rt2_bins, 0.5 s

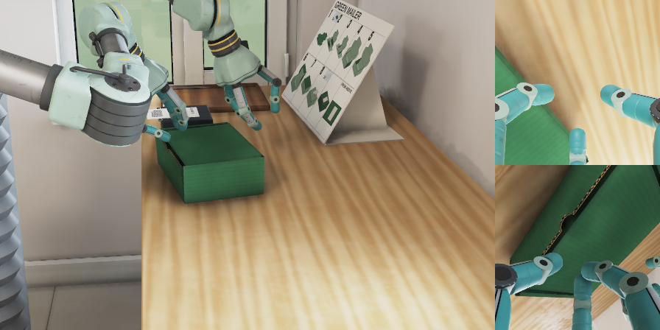R 518 -41 905, 52 9 -85, 83 16 53, 16, tips 0 -25 148, 8 9 148, -5 10 148. L 694 -14 904, 42 -2 -91, 91 0 42, 52, tips 0 33 146, 29 -17 147, -30 -17 147. Base. Camera 237 -1470 1355, 27 90 -34, 96 -29 0

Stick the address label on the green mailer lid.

0 148 107 136 123 135 182 230 128 128 128 128 128 128 128 128 128 86 183 154 123 87 118 221 128 119 125 116 135 123 140 134 123 128 128 128
